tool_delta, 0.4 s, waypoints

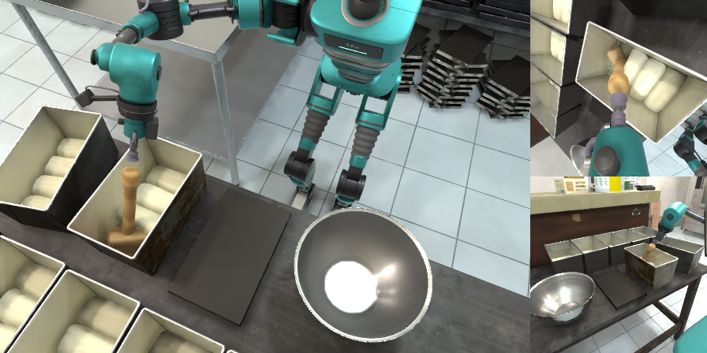R -272 589 415, -26 85 -45, -26 39 88, 40. Camera 1588, -1 85 53, 100 2 0

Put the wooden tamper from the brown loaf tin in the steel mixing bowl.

R500500524500500500460
